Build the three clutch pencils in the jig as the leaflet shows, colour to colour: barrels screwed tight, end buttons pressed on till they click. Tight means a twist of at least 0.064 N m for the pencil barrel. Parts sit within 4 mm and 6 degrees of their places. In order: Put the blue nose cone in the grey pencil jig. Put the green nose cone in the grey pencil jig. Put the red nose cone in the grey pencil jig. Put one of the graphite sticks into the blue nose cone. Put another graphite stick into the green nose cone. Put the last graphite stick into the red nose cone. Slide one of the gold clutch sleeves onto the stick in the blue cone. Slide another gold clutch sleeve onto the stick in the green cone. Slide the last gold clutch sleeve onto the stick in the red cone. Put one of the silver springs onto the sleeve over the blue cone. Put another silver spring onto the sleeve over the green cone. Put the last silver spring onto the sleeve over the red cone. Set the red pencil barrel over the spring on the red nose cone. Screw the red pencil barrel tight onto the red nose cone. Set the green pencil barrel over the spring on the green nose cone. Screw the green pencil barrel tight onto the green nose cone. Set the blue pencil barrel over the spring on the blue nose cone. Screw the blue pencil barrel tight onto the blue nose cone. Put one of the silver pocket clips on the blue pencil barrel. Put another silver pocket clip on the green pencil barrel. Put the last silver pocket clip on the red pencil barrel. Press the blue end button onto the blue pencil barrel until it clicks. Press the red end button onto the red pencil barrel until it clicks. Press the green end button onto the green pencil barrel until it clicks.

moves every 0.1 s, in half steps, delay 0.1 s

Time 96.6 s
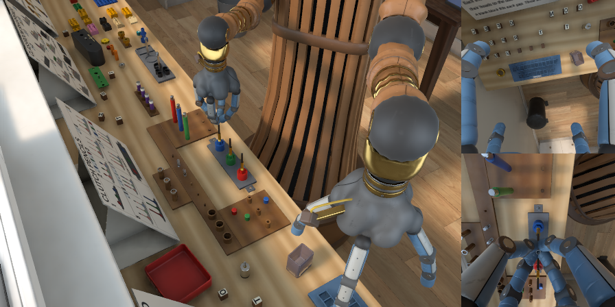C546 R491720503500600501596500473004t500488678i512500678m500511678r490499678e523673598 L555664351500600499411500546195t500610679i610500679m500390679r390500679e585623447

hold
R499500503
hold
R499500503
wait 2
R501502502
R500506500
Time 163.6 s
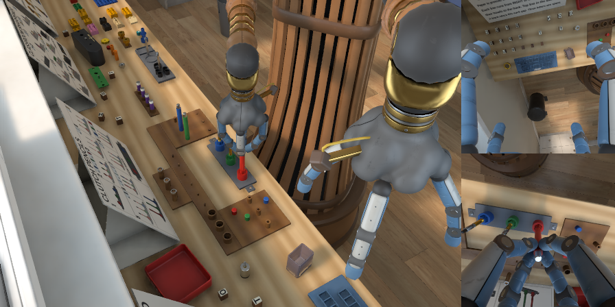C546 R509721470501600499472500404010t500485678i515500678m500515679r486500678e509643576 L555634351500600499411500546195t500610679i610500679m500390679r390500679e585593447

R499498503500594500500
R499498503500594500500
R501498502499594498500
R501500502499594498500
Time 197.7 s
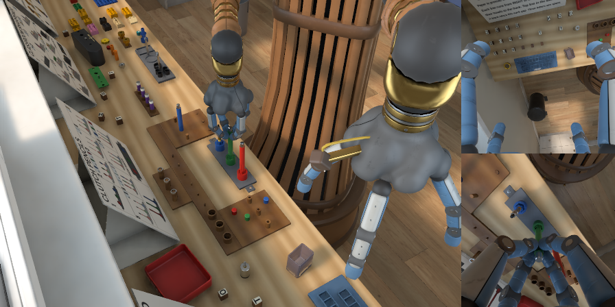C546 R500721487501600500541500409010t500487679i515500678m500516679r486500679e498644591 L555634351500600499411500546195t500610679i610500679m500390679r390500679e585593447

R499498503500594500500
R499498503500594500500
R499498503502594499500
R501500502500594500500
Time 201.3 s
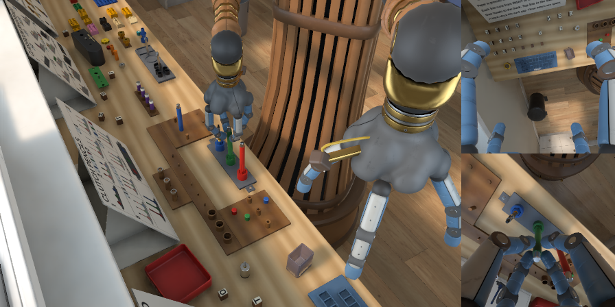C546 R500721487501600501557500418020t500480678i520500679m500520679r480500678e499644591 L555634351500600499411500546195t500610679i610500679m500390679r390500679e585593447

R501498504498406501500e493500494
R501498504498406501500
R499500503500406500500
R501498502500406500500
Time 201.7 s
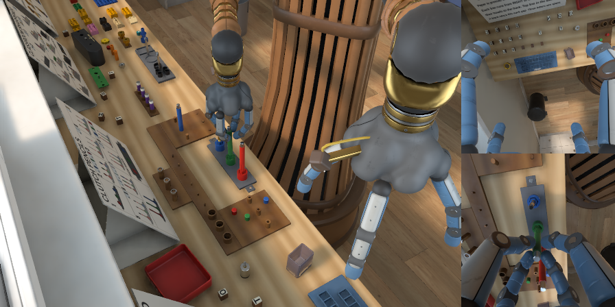C546 R499721488500600501597500477020t500480678i520500679m500520679r480500678e497644591 L555634351500600499411500546195t500610679i610500679m500390679r390500679e585594447

R501498502500406500500e492498495
R499500503498406501500
R499500503498406501500
R499498503500404500500
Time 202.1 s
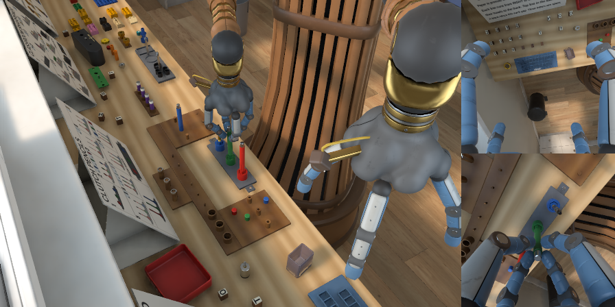C546 R499722487499600501592500539020t500480678i520500679m500520679r480500678e494643591 L555634351500600499411500546195t500610679i610500679m500390679r390500679e585593447

R501498502500402500500
R501498502500402500500m500499499e483498496
R501498502500416500500t500504500i495500500m500494499r504500500
R501498502499438498500m500495500
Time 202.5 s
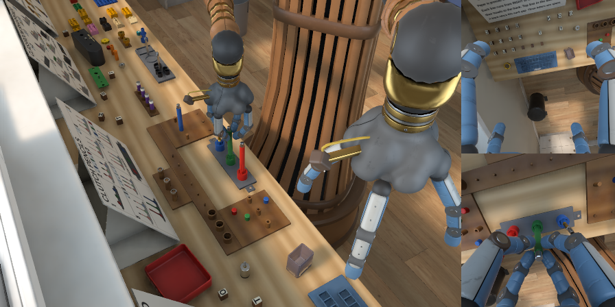C546 R498721487499600501542500591019t500480678i520500679m500519679r480500678e491643590 L555634351500600499411500546195t500610679i610500679m500390679r390500679e585593447

R500498504497464499500t500504500i495500500r504500500
R497498503498486501500i494500500m500495500r505500500
Rt500499500i499500499m500500499r505500500
R501500502t500502498i496500497m500496497r503500498
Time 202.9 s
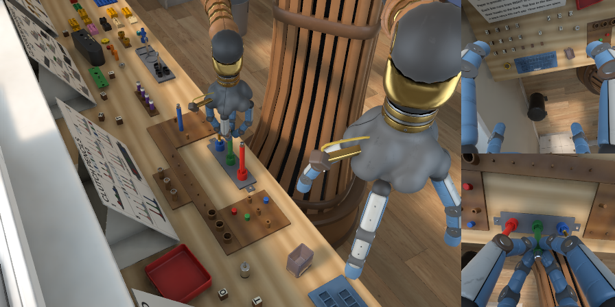C546 R498721486499600500519500598012t500483679i516500680m500515680r484500679e488642590 L555634351500600499411500546195t500610679i610500679m500390679r390500679e585593447

Rt500507497i490500494m501491495r508500495
R501500502500528500500t500508496i488500493m500489494r509500494
R501500502500568500500
R501500504500592500500i488500493m500489494r510500494
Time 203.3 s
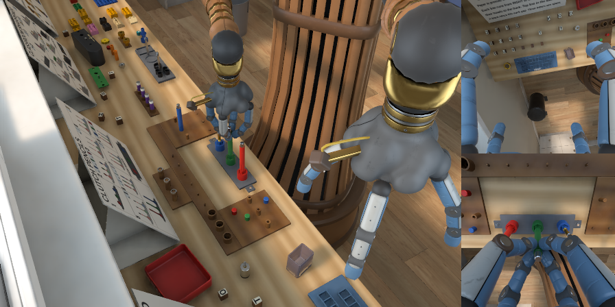C546 R498721486499600500535500594010t500485678i515500679m500514678r485500678e489643590 L555634351500600499411500546195t500610679i610500679m500390679r390500679e585593447

R500498504500598500500t500508496i487500493m500488494r511500494
R499498503500598500500t500509495i485500492m500486492r513500492
R501498502500596500500
R501498502500594500500
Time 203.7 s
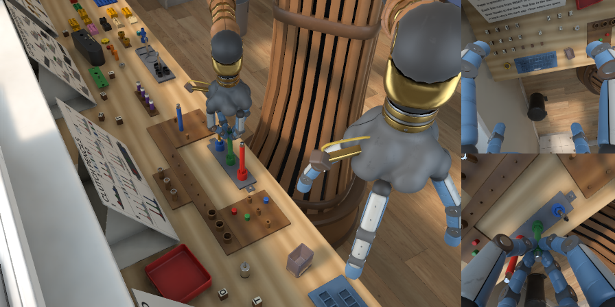C546 R499721487500600501593500537010t500485678i515500679m500514678r486500678e495643591 L555634351500600499411500546195t500610679i610500679m500390679r390500679e585593447

R501498502500594500500e512500493
R501498502500594500500r513499492
R499500503500594500500
R499500503500594500500
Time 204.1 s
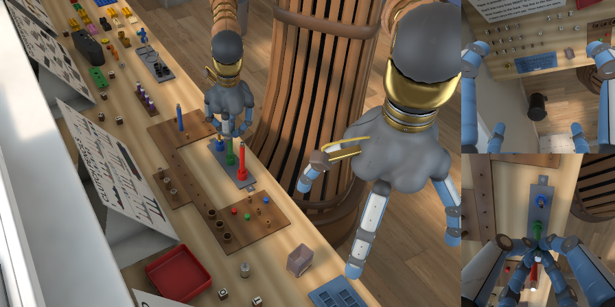C546 R499722487500600501594500466009t500485678i515500679m500514678r486500678e497643591 L555634351500600499411500546195t500610679i610500679m500390679r390500679e585593447

R501498502500594500500
R501498502500594500500
R499498503500594500500
R499498503500594500500
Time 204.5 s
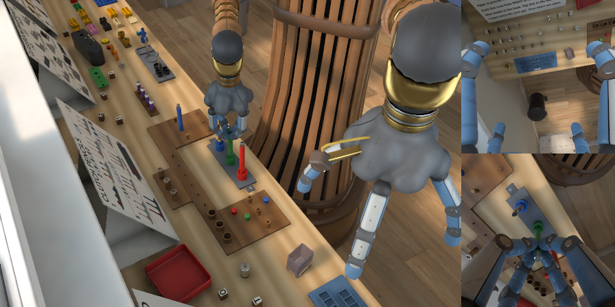C546 R500722487501600500555500417009t500485678i515500679m500514678r486500678e498644591 L555634351500600499411500546195t500610679i610500679m500390679r390500679e585593447

R501500502500594500500e505502492
R499500503500594500500
R499498503500592500500
R499498503500594500500
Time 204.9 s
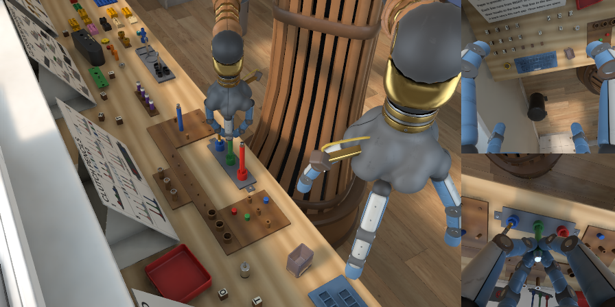C546 R500722486501600500478500403009t500485678i515500679m500514678r486500678e500644591 L555634351500600499411500546195t500610679i610500679m500390679r390500679e585593447

R501498502500594500500
R499498503500594500500
R499500503500594500500
R501500502500594500500
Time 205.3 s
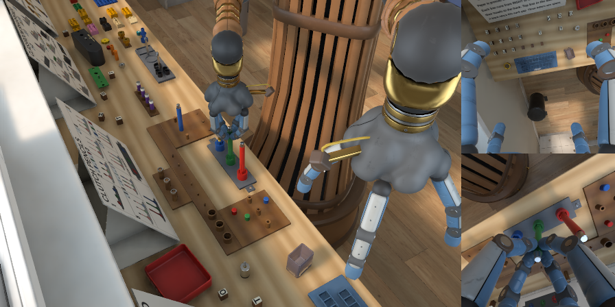C546 R500722485501600500424500435009t500485678i515500679m500514678r486500678e501644591 L555634351500600499411500546195t500610679i610500679m500390679r390500679e585593447

R501500502500594500500
R501498504500594500500
R500498504500594500500
R501500502500594500500
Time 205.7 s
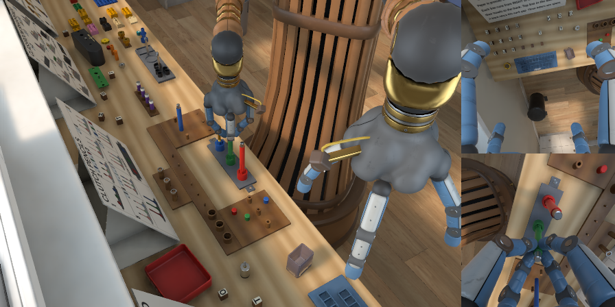C546 R499722485500600499400500502009t500485678i515500679m500514678r486500678e502644591 L555634351500600499411500546195t500610679i610500679m500390679r390500679e585593447

R501500502500594500500t500506497i490501495m500491496r509499496e498500494
R499500503500594500500t500501499i498500499m500498499r502500499
R501500504500590500500t500499500i501500500m500501500r499500500
R499500503500574500500t500498500i501500500m500501500r499500500
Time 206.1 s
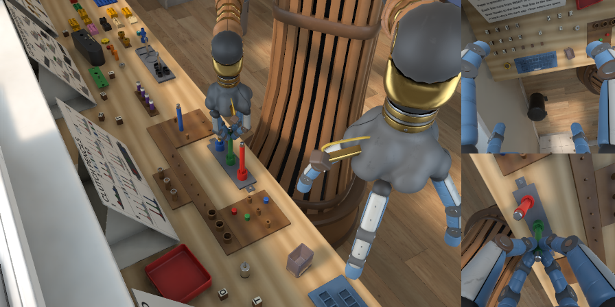C546 R498722485500600499432500573012t500484678i516499679m500515679r485500679e502644591 L555634351500600499411500546195t500610679i610500679m500390679r390500679e585593447

R499500503500550500500t500498500i502500500m500502500r498500500
R499500503498494501500t500498500m500502500
R501500502498436501500i502500499m500502499r498500499
R501498502500410500500i502500500m500502500
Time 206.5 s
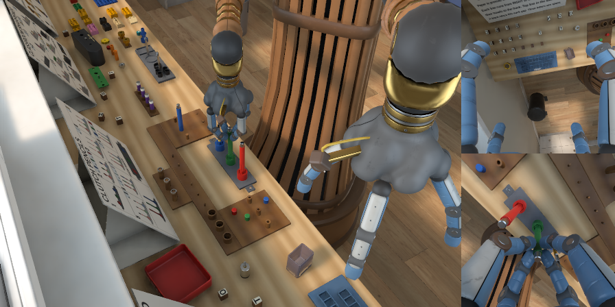C546 R498722485500600499431500572016t500481678i517499679m500517678r483500678e502644591 L555634351500600499411500546195t500610679i610500679m500390679r390500679e585593447

R499498503500404500500m500502500r498500500
R499498503500404500500m500502501
R499500503500406500500
R501500502500406500500t500499500r499500501
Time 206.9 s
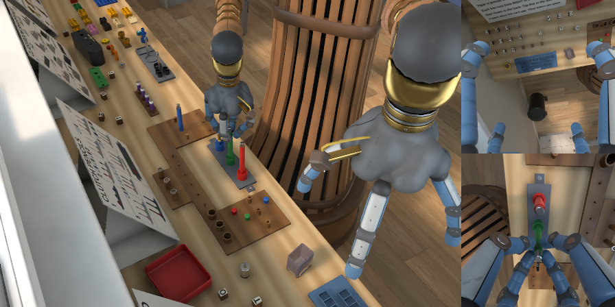C546 R499722485500600499401500516018t500481679i519499679m500519679r481500678e502644591 L555634351500600499411500546195t500610679i610500679m500390679r390500679e585593447

R501500504500406500500m500501500
R501498502500406500500e493498494
R499498503500406500500
R501498502500406500500
